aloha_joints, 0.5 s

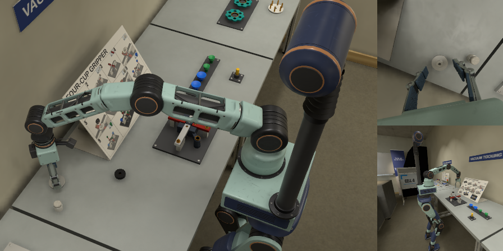R joints -17 69 5 48 -5 63 -20, 667 224 53, 0 0 -100, -66 75 0, 78. Torso joints 387. Base. Camera -70 937 1424, 23 -61 -76, -92 -39 4
[-0.303, 1.200, 0.088, 0.841, -0.091, 1.104, -0.351, 0.56, 0.387, 0.000, 0.000, 0.000]

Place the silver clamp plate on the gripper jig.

[-0.303, 1.251, 0.086, 0.820, -0.093, 1.073, -0.352, 0.56, 0.387, 0.000, 0.000, 0.000]
